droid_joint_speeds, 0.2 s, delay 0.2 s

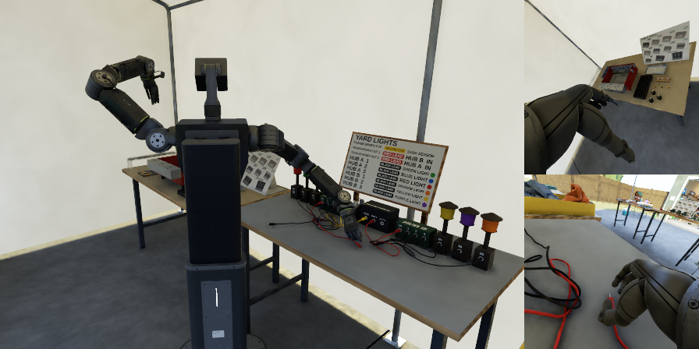R joints 64 29 139 83 52 29 -53, 44 -632 855, -16 -46 -87, -95 32 0, 15, tips 14 20 90, 14 58 91, 5 37 62, -8 34 55, -18 32 50. L joints -8 131 35 97 116 -70 30, 480 304 1427, 0 0 -100, -100 0 0, 81, tips 13 10 103, 18 -89 104, 3 -90 105, -11 -90 102, -24 -88 86. Torso joints 853. Base. Camera -1325 -78 1570, 96 -8 -28, -8 -100 0

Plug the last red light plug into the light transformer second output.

[-0.09, 0.09, -0.07, -0.37, -0.04, 0.68, 0.55, 0.81, 0.000, 0.000, 0.000, 0.000, 0.000, 0.000, 0.000, 0.000, 0.000, 0.000, 0.000, 0.000, 0.000, 0.000, 0.000, 0.00, 0.00, 0.00, 0.00, 0.00, 0.00, 0.00, 0.00, 0.000, 0.000, 0.000, 0.000, 0.000, 0.000, 0.000, 0.000, 0.000, 0.000, 0.000, 0.000, 0.000, 0.000, 0.000, 0.000, 0.000, 0.000, 0.00]
